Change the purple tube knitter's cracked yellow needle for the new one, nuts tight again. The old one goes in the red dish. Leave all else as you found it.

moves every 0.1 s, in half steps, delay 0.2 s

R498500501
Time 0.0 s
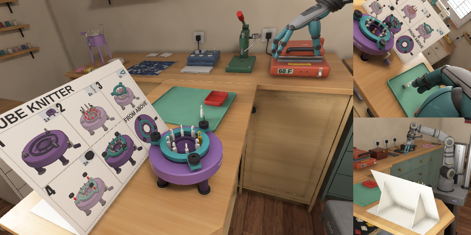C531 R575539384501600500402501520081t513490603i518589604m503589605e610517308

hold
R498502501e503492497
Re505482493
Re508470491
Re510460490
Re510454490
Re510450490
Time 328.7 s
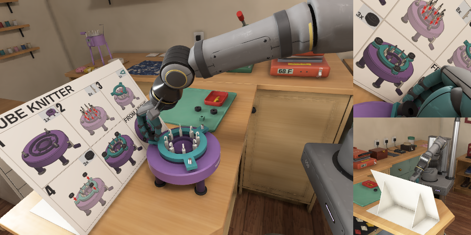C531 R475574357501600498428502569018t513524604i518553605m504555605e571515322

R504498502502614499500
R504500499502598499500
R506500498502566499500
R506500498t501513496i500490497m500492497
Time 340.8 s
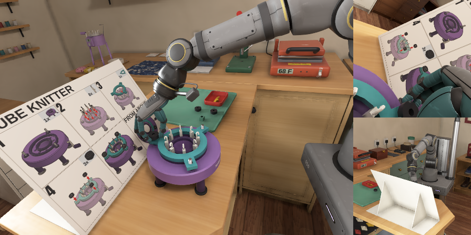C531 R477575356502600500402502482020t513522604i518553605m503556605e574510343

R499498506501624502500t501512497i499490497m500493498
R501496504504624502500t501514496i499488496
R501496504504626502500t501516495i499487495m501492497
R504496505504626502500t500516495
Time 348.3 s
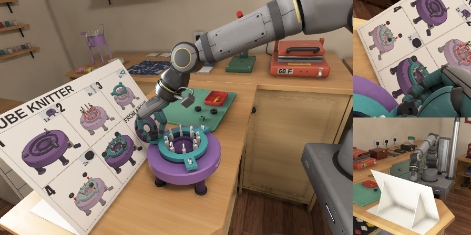C531 R477575357501600500400501502017t513524604i518552604m503555605e576509339

hold
hold
R501498504500516500500
R501498504500532500500
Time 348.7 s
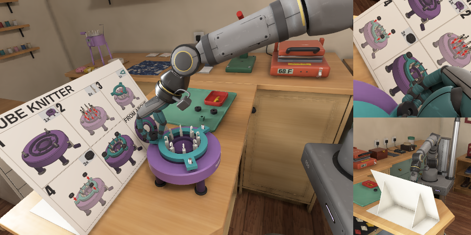C531 R476575357501600500400501510017t512524604i518552604m503555605e576509337

R501498504500546500500
R500498503500548500500
R500498503501538502500i498474486m501481491
hold
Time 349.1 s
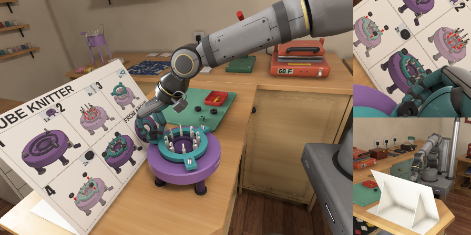C531 R476575357501600500403501523017t511524604i519552604m503555605e576510334

hold
hold
hold
hold
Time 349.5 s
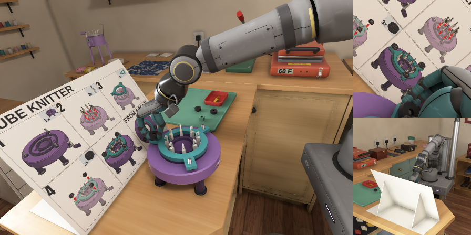C531 R476575357500600500408500538017t509524604i518551604m504556605e575511329

R501498504499516498500t511541475m500480490
R501498504499534498500
R501498504499546498500
R501498504500548500500
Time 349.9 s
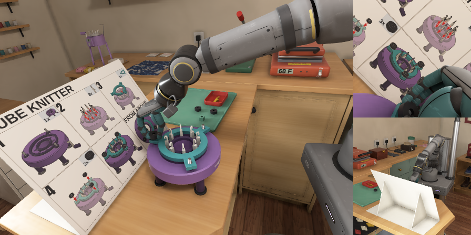C531 R476575357500600500409500542017t509524604i519551604m506556605e575511328

R503498503500536500500t514541475
R503498503
R503498503500510500500
Rt516541474i498476487m497478489
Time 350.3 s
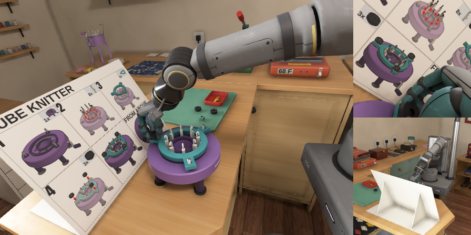C531 R476575357500600500422500562016t506525603i519550604m507557605e573514322

hold
hold
Rt510524491i498487495m495488495
Rt499500500i500499500m499500500
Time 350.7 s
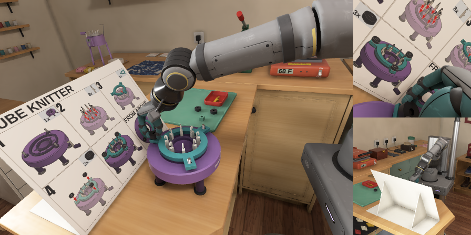C531 R476575358500600500423500564016t507525603i519551604m510556605e572515321

Rt500499500i500501500m499501500
Rt500499500i500501500m501501500
Rt501499500i500502500m500501500
Rt501498500i500502500m501502500
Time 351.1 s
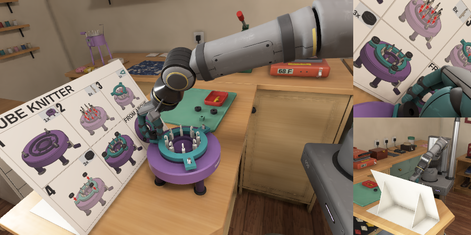C531 R476574358500600500423500564021t506522604i519553605m508559606e572515321

Rt503492500i499509500m499507499
Rt504493500i499510500m497507499
Rt505496501i498511500m497504500
Ri499503500m497499500
R501494502i499499500m497496500
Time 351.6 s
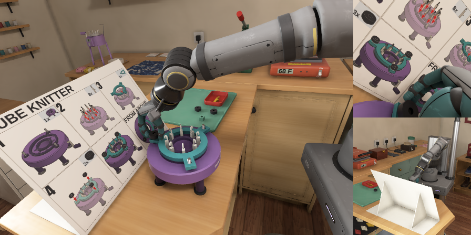C531 R476574358500600500423500564033t509517604i519560605m508564605e573515321

R504484507m498497500
R505480509500478500500
R504486507499442498500
R503494503499406498500
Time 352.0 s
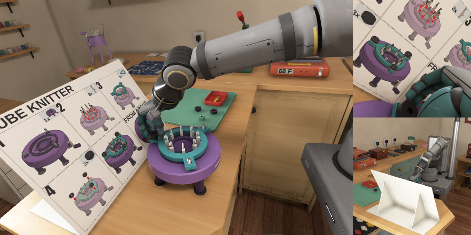C531 R476574358500600500423500564034t512516605i518563605m504563605e573515322

R503496503500386500500
R501492502500378503500
R500490500500376503500
R498490501498376504500e468520575
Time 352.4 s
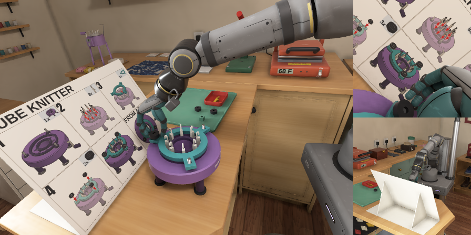C531 R477573358502600500404502528034t512516605i517563605m504562605e576510333

R498494501497374503500
R498502501497394503500
R498514501497432503500
R500520500
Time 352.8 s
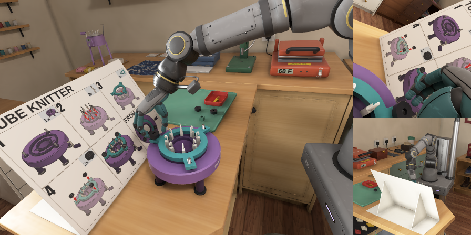C531 R477572358502600502408502461034t512516605i517562605m504562605e573511346

R500514500498488501500
hold
hold
hold
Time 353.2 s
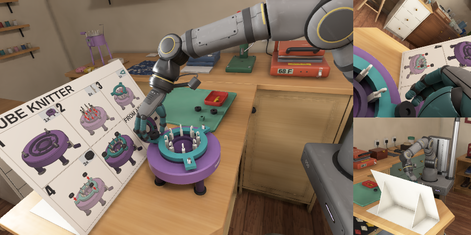C531 R477574358500600501423501436034t512516605i517562605m504562605e568516351

Rt501503500i500498501m500497500
Rt501505500i500496501m500495500
Ri500496500m500495500
Rt500505500i500494500m500495500
Rt500505500i500494500m500495500
